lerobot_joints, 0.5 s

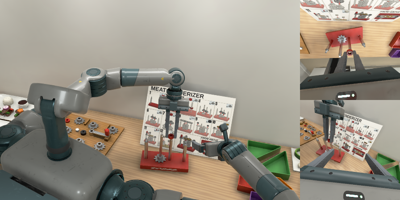R joints 97 77 -102 128 -113 30 -155, 608 -274 228, 65 53 -54, 63 -78 0, 128. L joints 93 2 -90 61 -68 94 -96, 621 -91 181, -31 -14 -94, 40 -92 0, 25. Torso joints 736. Base. Camera -460 -565 1169, 73 39 -57, 49 -87 2
{"right_j1.pos": 97.2, "right_j2.pos": 76.6, "right_j3.pos": -101.9, "right_j4.pos": 128.1, "right_j5.pos": -113.0, "right_j6.pos": 30.4, "right_j7.pos": -154.9, "right_grip.pos": 100, "left_j1.pos": 93.0, "left_j2.pos": 1.7, "left_j3.pos": -89.7, "left_j4.pos": 61.2, "left_j5.pos": -67.7, "left_j6.pos": 94.0, "left_j7.pos": -96.2, "left_grip.pos": 20, "t1.pos": 736.4, "forward.pos": 0.0, "left.pos": 0.0, "turn_left.pos": 0.0}

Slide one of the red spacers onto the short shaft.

{"right_j1.pos": 97.2, "right_j2.pos": 76.6, "right_j3.pos": -101.9, "right_j4.pos": 128.1, "right_j5.pos": -113.0, "right_j6.pos": 30.4, "right_j7.pos": -154.9, "right_grip.pos": 100, "left_j1.pos": 92.2, "left_j2.pos": 1.7, "left_j3.pos": -90.1, "left_j4.pos": 60.9, "left_j5.pos": -68.4, "left_j6.pos": 93.3, "left_j7.pos": -96.7, "left_grip.pos": 0, "t1.pos": 736.4, "forward.pos": -0.2, "left.pos": 0.2, "turn_left.pos": 0.0}
